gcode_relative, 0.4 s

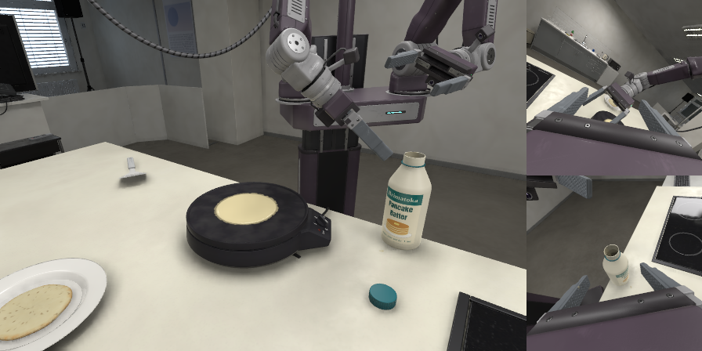R 432 -115 1098, 12 70 -71, 99 -17 0, 110. L 392 -24 1228, 43 -90 -7, -82 -42 40, 110. Camera 1009 -428 1301, -91 11 -40, 14 99 -4

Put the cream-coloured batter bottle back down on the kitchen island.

M2
